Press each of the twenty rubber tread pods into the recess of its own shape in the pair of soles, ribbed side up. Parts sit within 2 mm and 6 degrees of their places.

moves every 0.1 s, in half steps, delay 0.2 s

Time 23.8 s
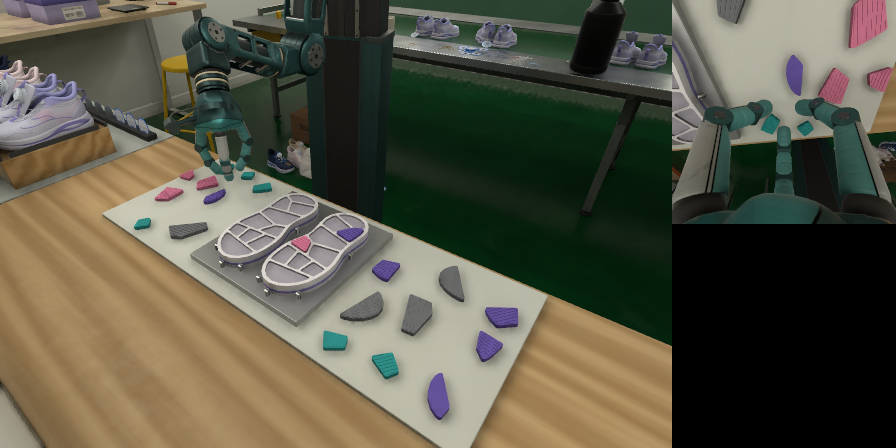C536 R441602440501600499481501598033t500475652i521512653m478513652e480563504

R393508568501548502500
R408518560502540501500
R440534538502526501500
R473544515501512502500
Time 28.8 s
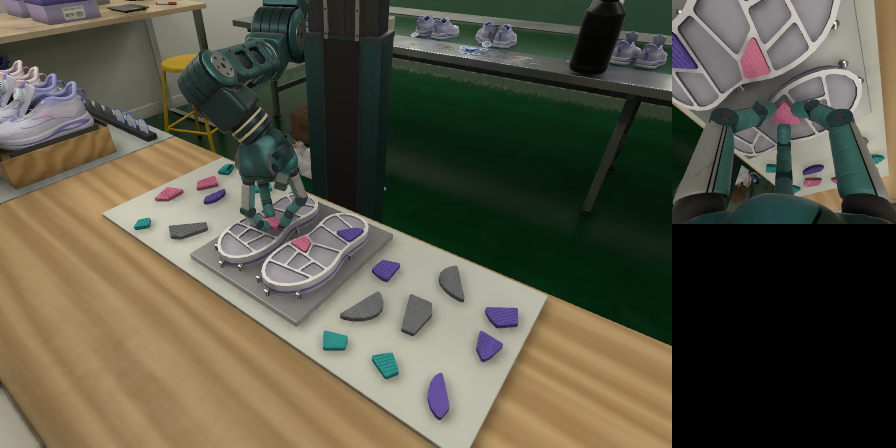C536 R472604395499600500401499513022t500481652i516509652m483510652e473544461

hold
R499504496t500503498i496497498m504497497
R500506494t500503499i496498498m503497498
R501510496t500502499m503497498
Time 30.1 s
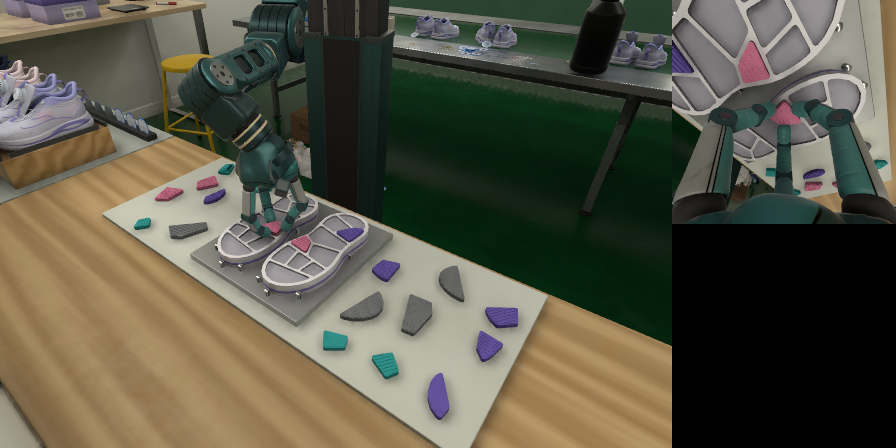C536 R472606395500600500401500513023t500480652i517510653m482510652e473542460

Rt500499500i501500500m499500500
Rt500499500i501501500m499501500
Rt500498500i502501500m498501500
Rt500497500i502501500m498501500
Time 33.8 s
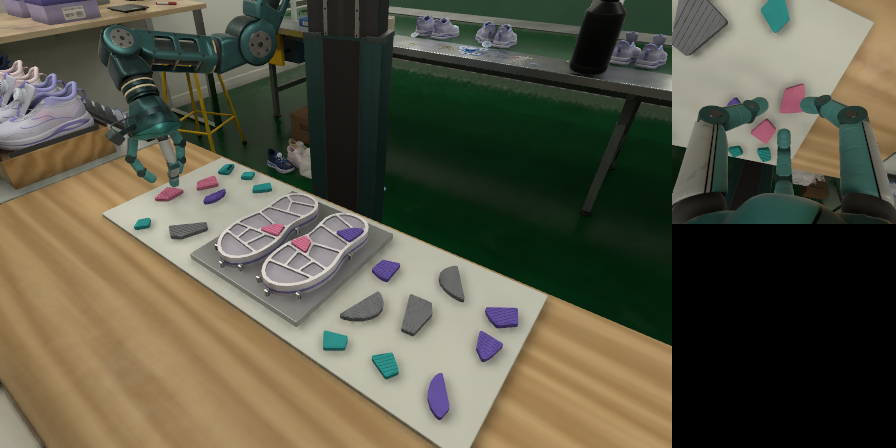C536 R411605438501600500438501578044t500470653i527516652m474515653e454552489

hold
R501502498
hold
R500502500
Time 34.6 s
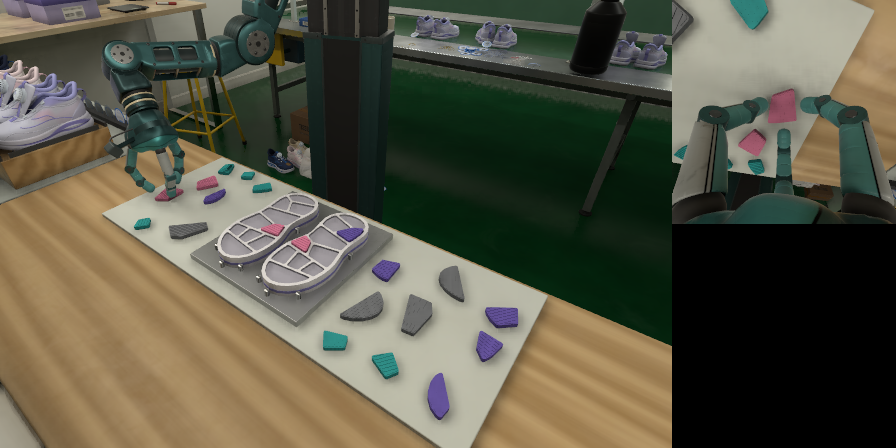C536 R409612438500600500439500579044t500470653i527516652m474515653e453552490

R500508500
hold
hold
Rt500504500i498499500m502499500
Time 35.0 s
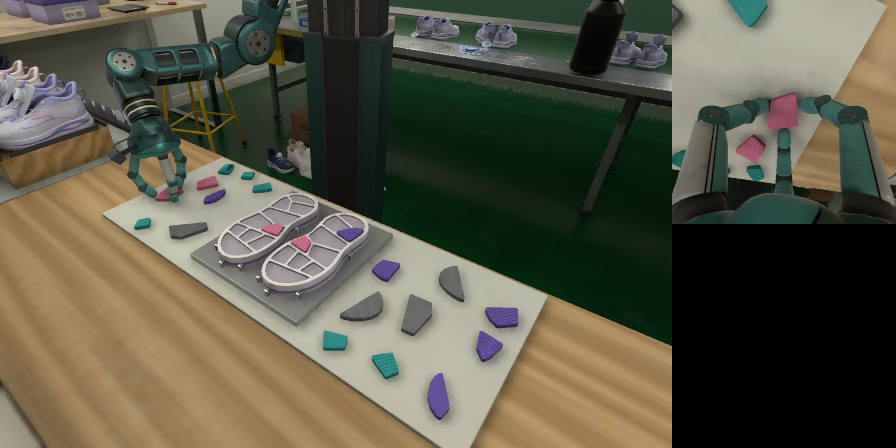C536 R410615438500600500439500579044t500470653i527516652m474515653e453552490

Rt500509500i493496500m507496500
Rt500513500i490494500m511494500
Rt500513500i490494500m511494500
Rt500503498i497498498m504498498
Rt500506495i492496495m508496495
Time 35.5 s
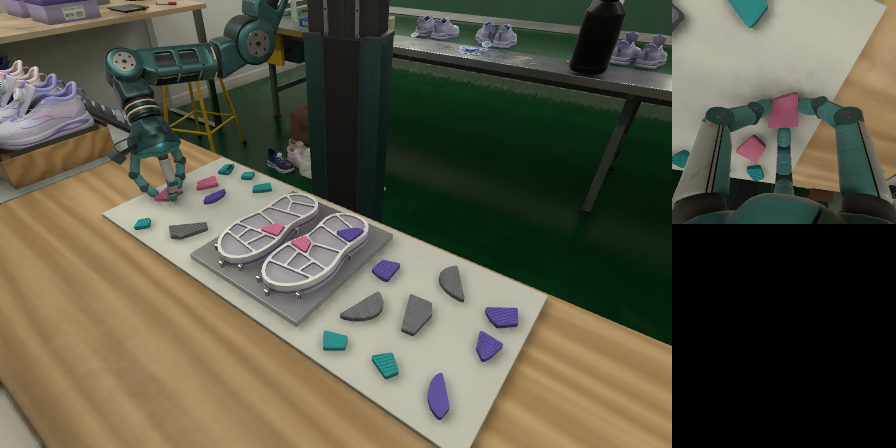C536 R410614438500600500439500579035t500475654i523514653m477513653e453552490

hold
R500500500
R500476500i493496497m507496497
R502450499497496503500
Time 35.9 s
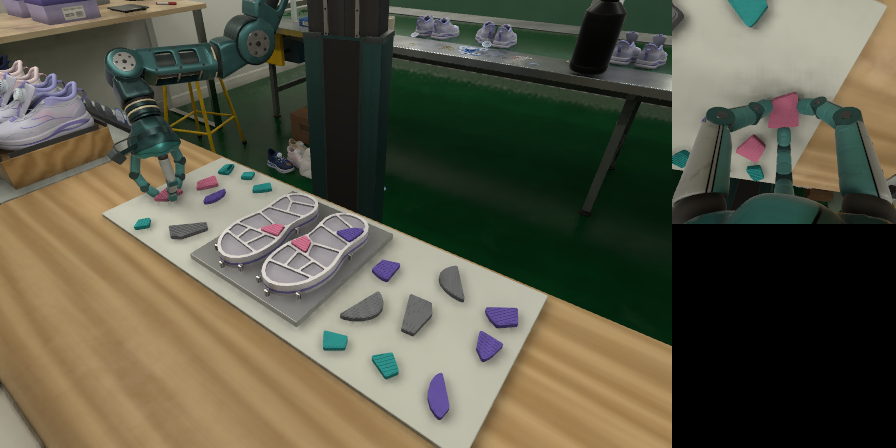C536 R410615438500600500439500579034t500476653i523513653m478513652e453552490

R516430490486478517500
R534428483474456532500
R550442473468434544500
R558460468470420551500
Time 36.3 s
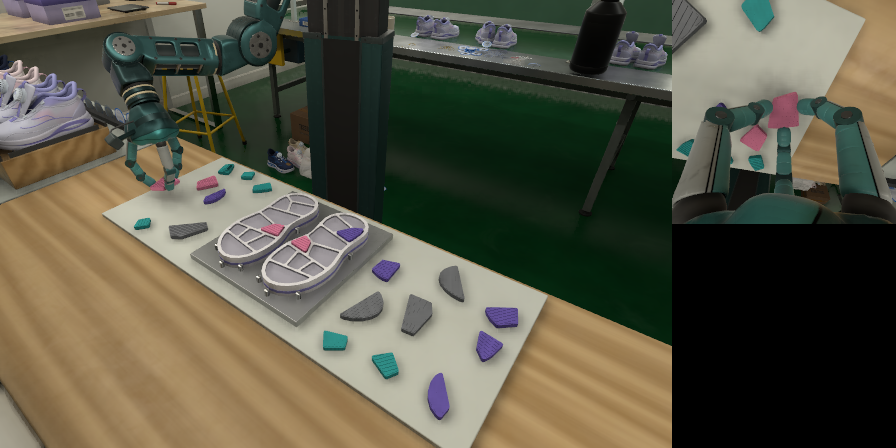C536 R410606437495600495434500575034t500476652i523513652m478513652e455554491

R562474462477412554500
R563480459485412556500
R562484456491414558500
R563486457495416557500
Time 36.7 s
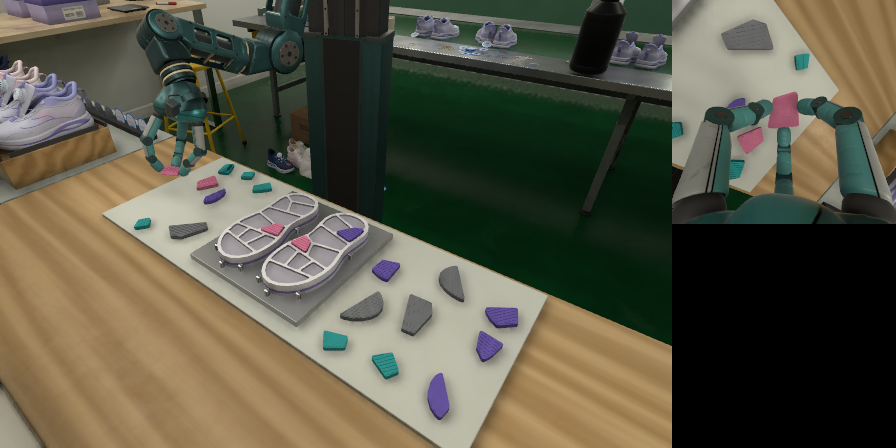C536 R421596430472590466407483533034t500476652i523513652m478513652e468560497

R563490457501416559500
R566492455505416560500
R567494452510418562500
R570494450515418561500
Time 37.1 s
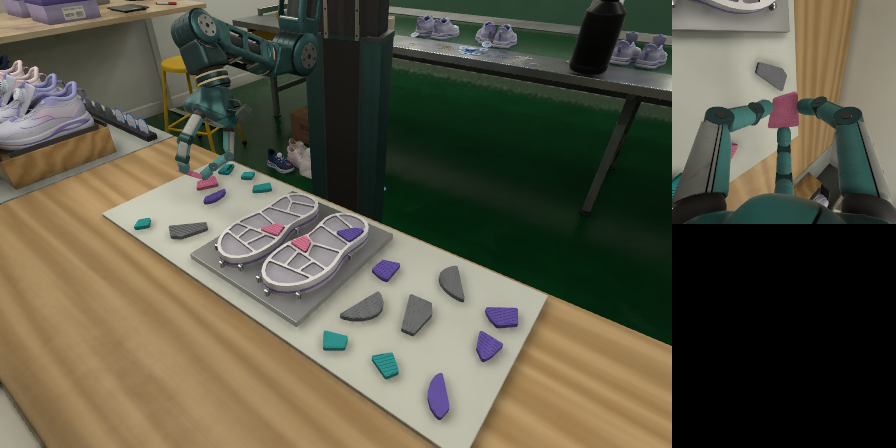C536 R433593421465574442419445478034t500476652i523513652m478513652e477562500

R570498450522418559500
R568502450529420557500
R566504447532420554500
R566504447534420552500
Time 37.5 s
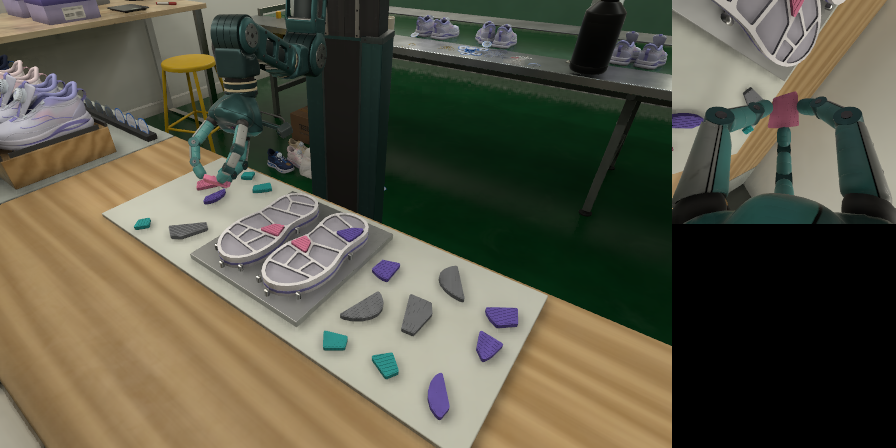C536 R448592410473567431475426438034t500476652i523513652m478513652e482562497

R566506449537418551500
R566508449540416548500
R566510449541414544500
R566510449540412541500
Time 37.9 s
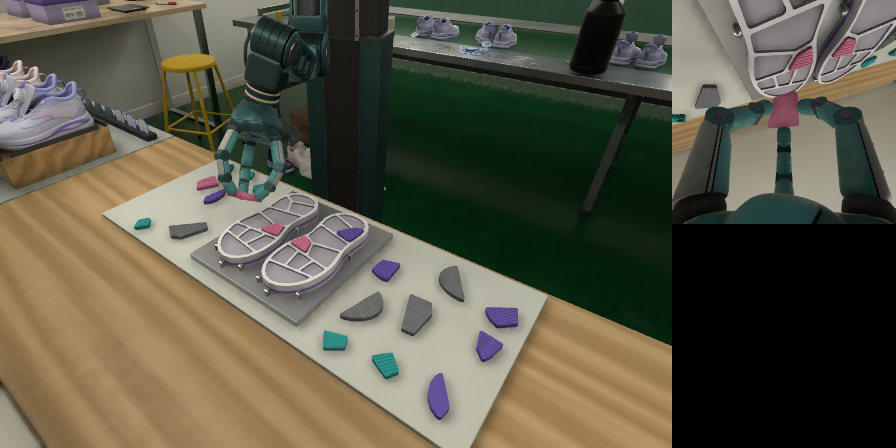C536 R462593400485576436542446427034t500476652i523513652m478513652e485559486

R568512450536408538500
R568514450538408535500
R565516451539408529500
R561518450541408523500
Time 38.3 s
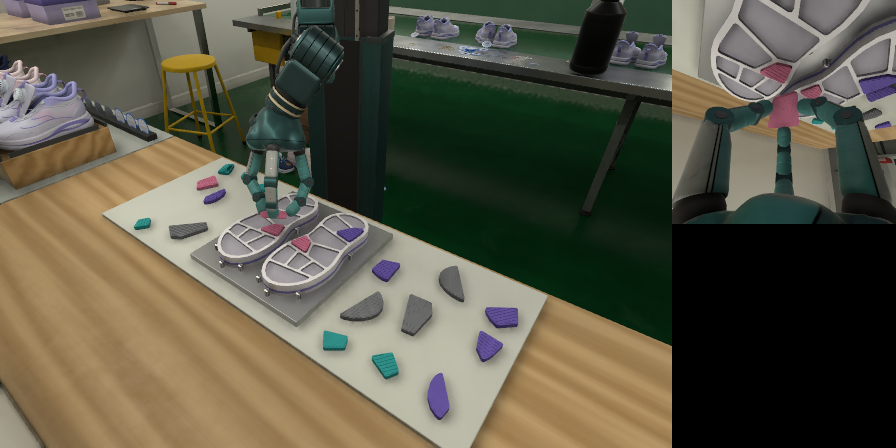C536 R476596389496589454591484461034t500476652i523513652m478513652e491554474

R553520456543416517500
R547522462543430511500
R533522475532452504500
R517518486521474500500
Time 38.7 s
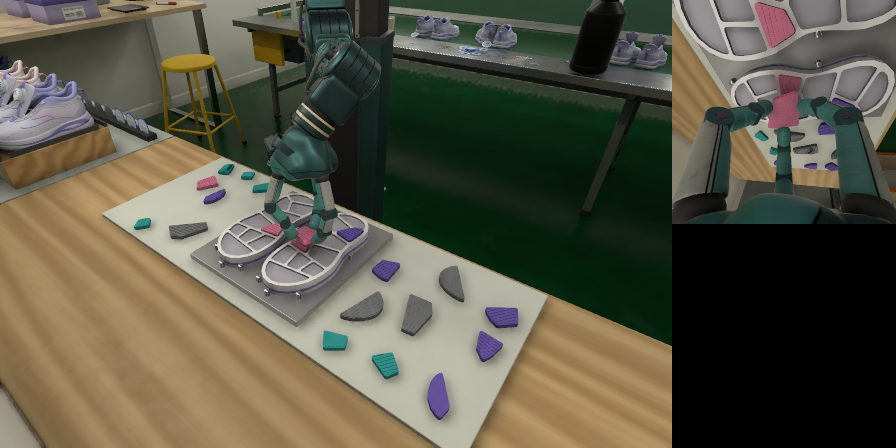C536 R489600380500598482597504524034t500476652i523513652m478513652e497544460

R505512497508490500500t500503499
R501504498502498501500t500502500i498499500m502499500
R499502502t500500503i501500503m499500503
Rt500505503i496498503m504498503
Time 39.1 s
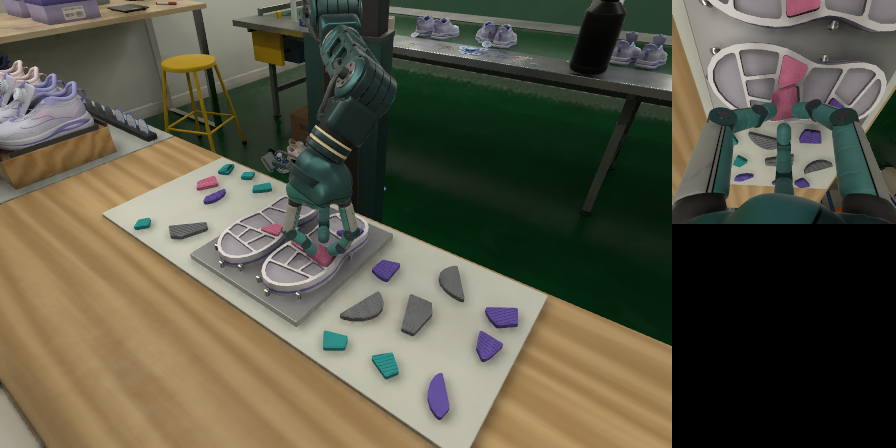C536 R494603377500600500589500546020t500482650i516510650m484509650e499532449

Rt500498501i502501501m498501501
Rt500505498i494497498m506497498
Rt500504500i497498500m503498500
Rt500504501
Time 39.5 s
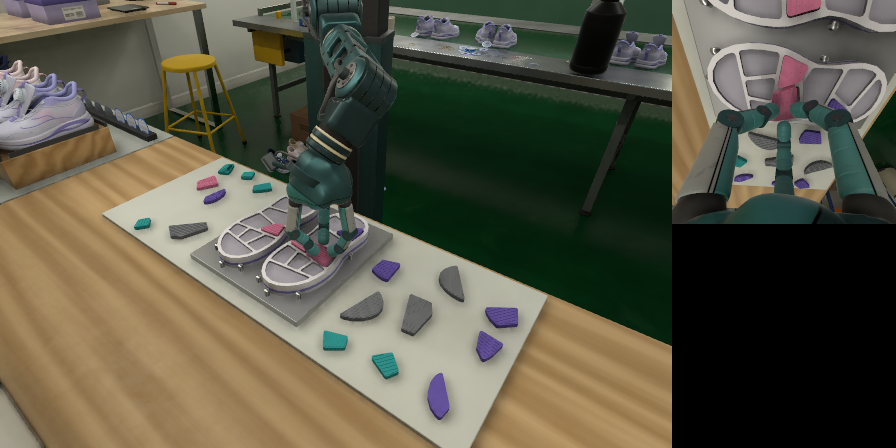C536 R494603377500600500589500546016t500485653i515509652m485508652e499532449

Ri498499501m502499501
Rt500503499i497498499m503498499
R500492500t500500499i498499500m501499500
R500480500500498500500t500498500i501500500m499501500
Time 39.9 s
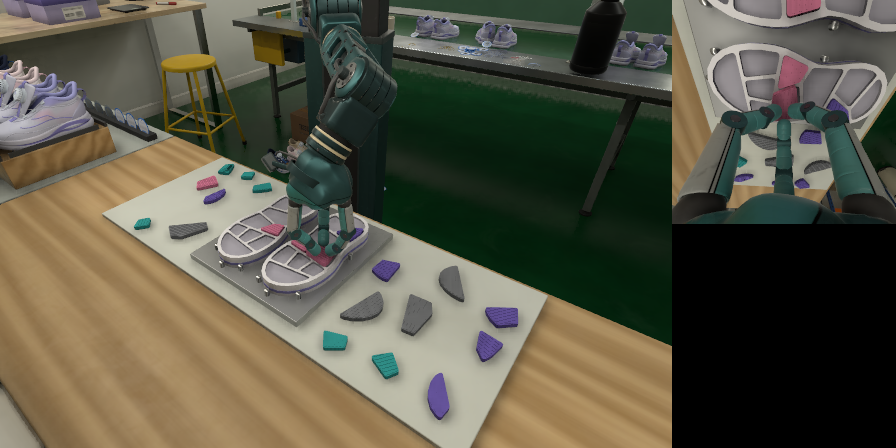C536 R494604377500600500589500546010t500488653i512507652m488507652e499532449

R500482500500482500500t500492501i506503501m494504501
R499492502500460500500t500487500i511506500m489506500
R497498503500438500500t500484500i514508500m486508500
R497500503500420500500
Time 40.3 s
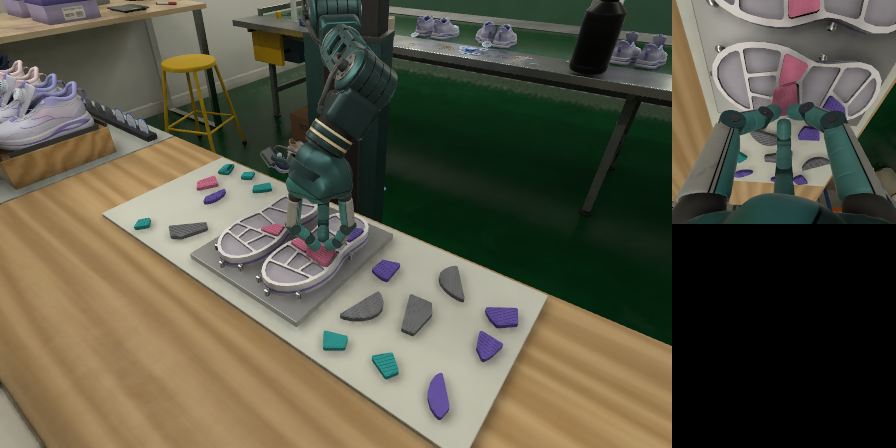C536 R494601377500600500586500550011t500486653i512507652m488507652e499534450

R497502503500424500500
R497508503500442500500
R498508501500466500500
R498504499498486499500
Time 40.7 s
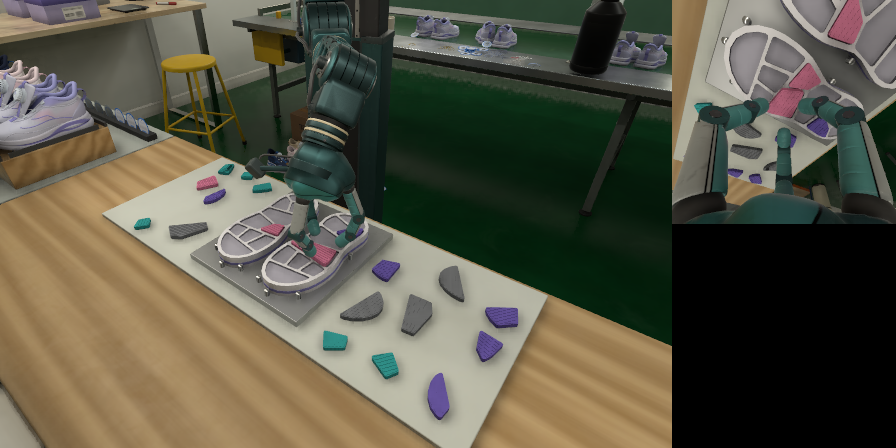C536 R494601377500600500552500585042t500470653i525515652m475514652e495542458

hold
hold
R496494507501524498500
R491488514502546499500
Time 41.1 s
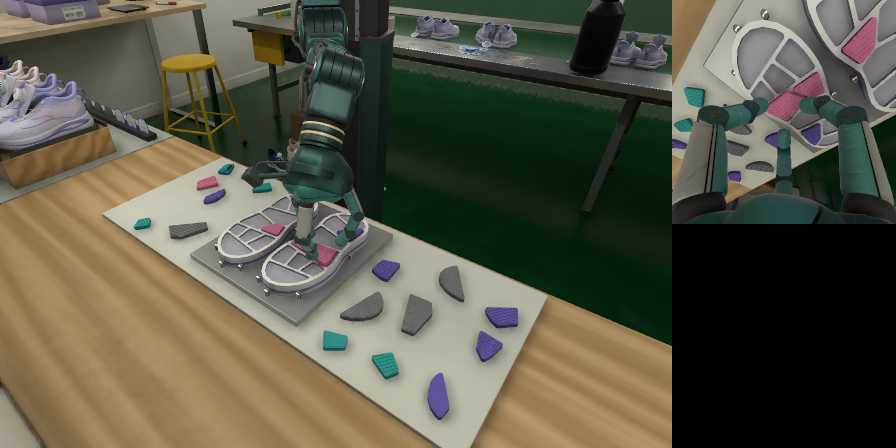C536 R493602377500600499538501592043t500470653i526515652m474515652e494544460

R490496514500556500500
R490508514499550502500
R493510508502530501500
R498502501502512501500
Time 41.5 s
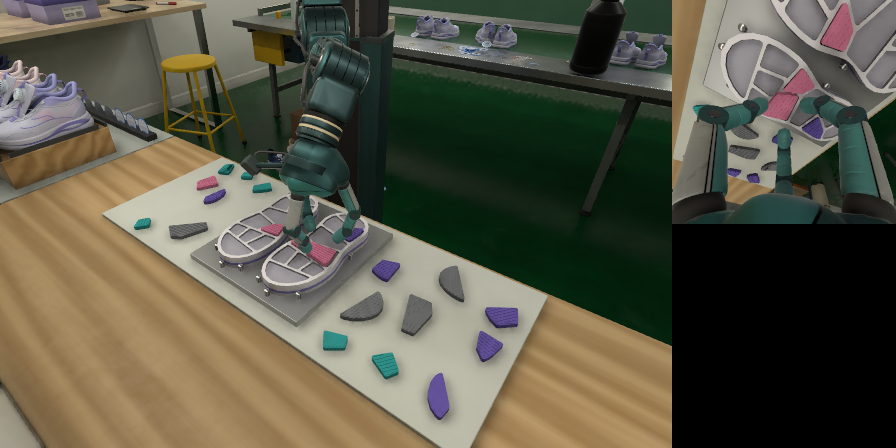C536 R492601379501600500561500580043t500470653i526515652m474515652e495543459

hold
hold
R502508501500498500500
R502516501
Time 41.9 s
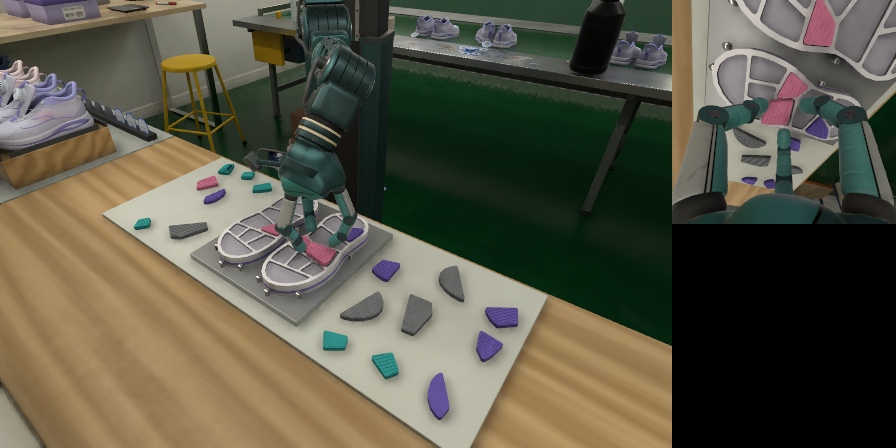C536 R491602380500600500571500570043t500470653i526515652m474515652e495543458

R501516502
R500510500
R504506501
R506502502
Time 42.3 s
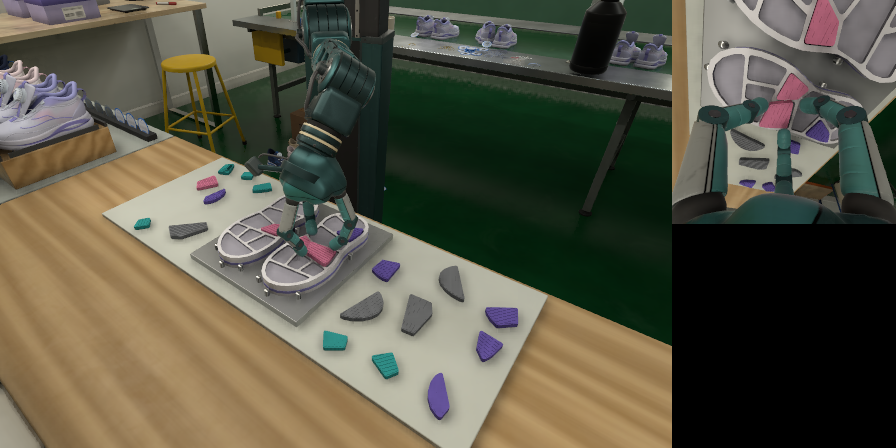C536 R491604381500600500571500571043t500470653i526515652m474515652e496543458

R510500503
R508500502
R508500502
R508500502
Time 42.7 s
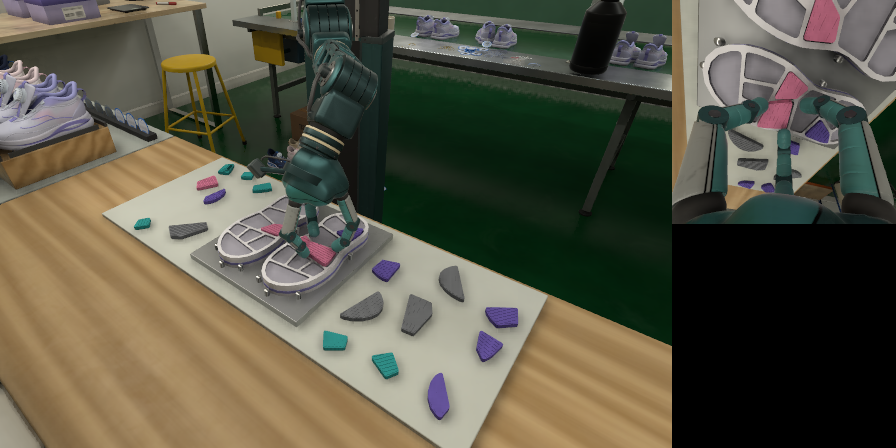C536 R492605381500600500571500571043t500470653i526515652m474515652e496543459

hold
R502498501
R500492500
R503488503501500498500
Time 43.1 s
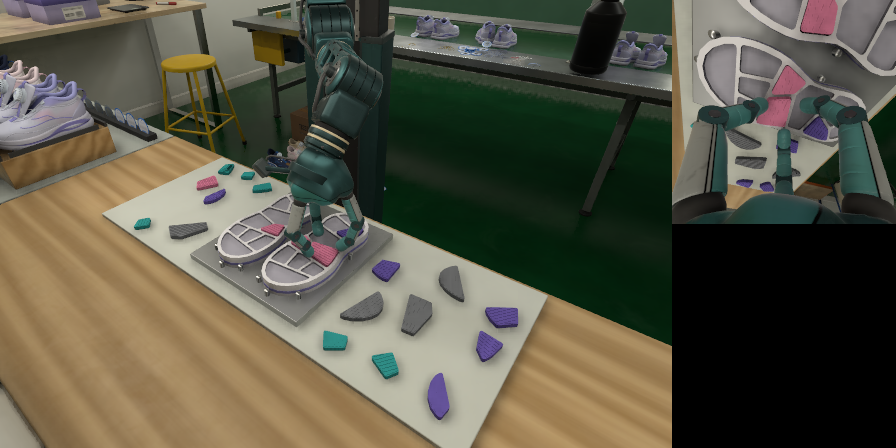C536 R494605381500600500571500571043t500470653i526515652m474515652e497543459

R519488508509500490500
R532494512515500484500
R527506508512500487500
R511518505
